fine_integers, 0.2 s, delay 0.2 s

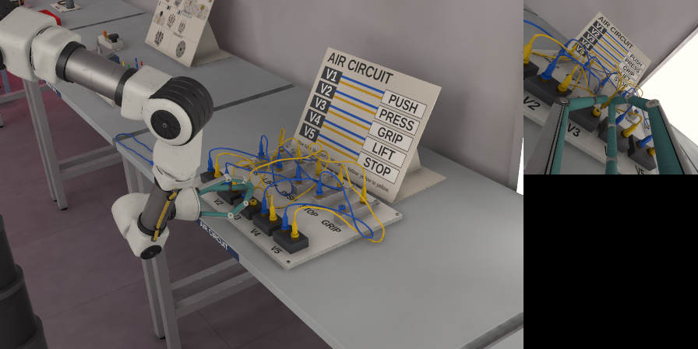R 354 -526 86, 85 -51 -14, -49 -86 16, 4, tips 0 -12 198, 5 5 197, -4 5 197. Base. Camera -893 -1239 902, 77 42 -48, 44 -90 -7
35375,-52625,8620,20391,-3977,17000,383,0,-1183,19767,462,488,19677,-377,517,19708,0,0,0

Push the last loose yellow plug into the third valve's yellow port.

35728,-53093,7685,20519,-4333,17137,1067,0,524,19164,-1240,-713,18776,1333,-785,18804,9,-15,0
